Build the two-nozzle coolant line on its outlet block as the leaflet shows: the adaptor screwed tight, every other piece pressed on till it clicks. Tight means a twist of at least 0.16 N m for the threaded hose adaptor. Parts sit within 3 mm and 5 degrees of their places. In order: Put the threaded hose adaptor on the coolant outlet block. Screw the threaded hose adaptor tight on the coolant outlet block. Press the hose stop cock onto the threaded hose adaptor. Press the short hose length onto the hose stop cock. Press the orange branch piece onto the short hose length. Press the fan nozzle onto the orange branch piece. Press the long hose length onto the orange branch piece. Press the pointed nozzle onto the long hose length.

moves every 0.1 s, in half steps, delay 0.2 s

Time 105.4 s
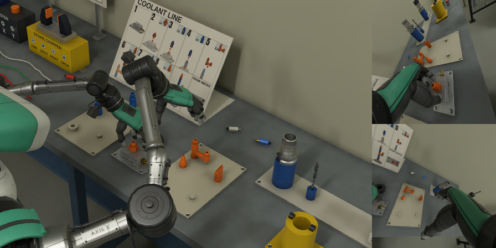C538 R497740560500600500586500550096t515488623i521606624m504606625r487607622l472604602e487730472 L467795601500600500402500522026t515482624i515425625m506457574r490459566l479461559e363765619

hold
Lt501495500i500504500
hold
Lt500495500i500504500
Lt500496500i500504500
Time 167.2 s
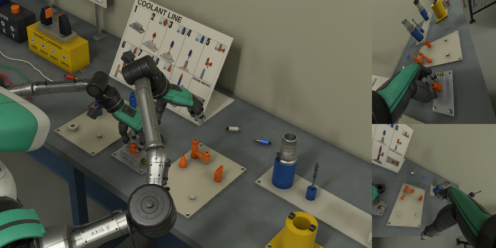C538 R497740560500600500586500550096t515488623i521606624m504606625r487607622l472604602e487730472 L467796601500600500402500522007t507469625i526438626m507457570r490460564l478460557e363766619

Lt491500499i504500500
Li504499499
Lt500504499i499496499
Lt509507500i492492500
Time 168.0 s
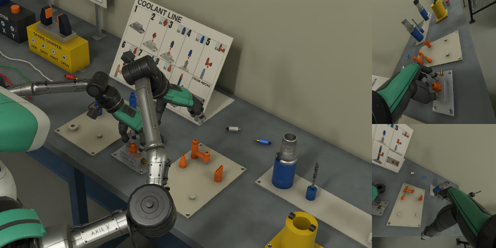C538 R497740560500600500586500550096t515488623i521606624m504606625r487607622l472604602e487730472 L467796601500600500402500522016t509475625i521431626m507457570r490460564l478460557e363766619

Lt502488498i501513498
Lt499488498i502512498
Lt498489498
Li503512497
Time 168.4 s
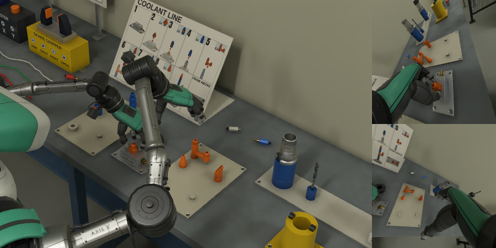C538 R497740560500600500586500550096t515488623i521606624m504606625r487607622l472604602e487730472 L467796601500600500402500522013t514473625i516434626m507457570r490460564l478460557e363766619

Lt497488498i504512497
Lt496487498i504513497
Lt496487498i504513497
Lt496486498i503513497
Lt497486498i503513497
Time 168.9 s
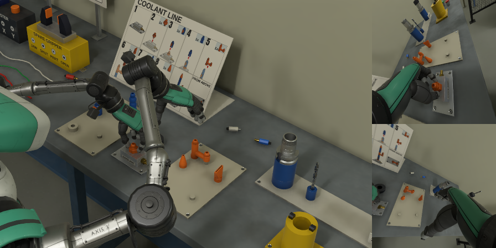C538 R497740560500600500586500550096t515488623i521606624m504606625r487607622l472604602e487730472 L467796601500600500402500522009t509470625i522436626m507457570r490460564l478460557e363766619

Lt498486498i501513497
Lt494496499i504503500
Lt492499499i504500500
Lt492500499i504499500
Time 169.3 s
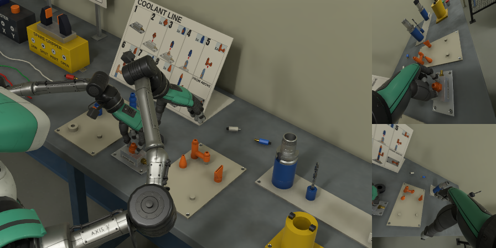C538 R497740560500600500586500550096t515488623i521606624m504606625r487607622l472604602e487730472 L467796601500600500402500522005t505468626i528439626m507457570r490460564l478460557e363766619

L500498500t498503499i501497499
Lt506507500i494494500e501492502
Lt513508500i488492500
Lt515507500i485494500
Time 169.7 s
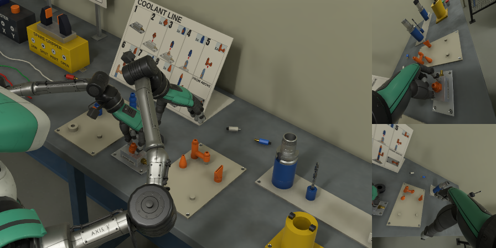C538 R497740560500600500586500550096t515488623i521606624m504606625r487607622l472604602e487730472 L467796601500600500402500522009t500470625i530436626m507457570r490460564l478460557e363765620

Lt511502499i490499499
Lt505495499i495506499
Lt502489498i499511498
Lt502487498i501512498
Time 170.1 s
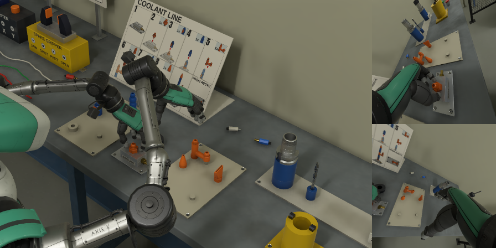C538 R497740560500600500586500550096t515488623i521606624m504606625r487607622l472604602e487730472 L467796601500600500402500522016t514475624i516431626m507457570r490460564l478460557e363765620

Lt499489498i502512498
Lt498489498i503512498
Lt497488498i504512497
Lt496488498i505512497
Lt496487498i505513497
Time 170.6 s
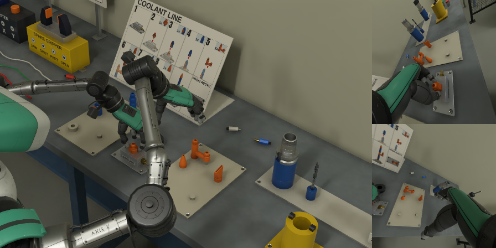C538 R497740560500600500586500550096t515488623i521606624m504606625r487607622l472604602e487730472 L467796601500600500402500522012t512472625i517434626m507457570r490460564l478460557e363765620

Lt496486498i504513497
Lt497486498i503513497
Lt498486498i502513497
Lt499486498i500513497
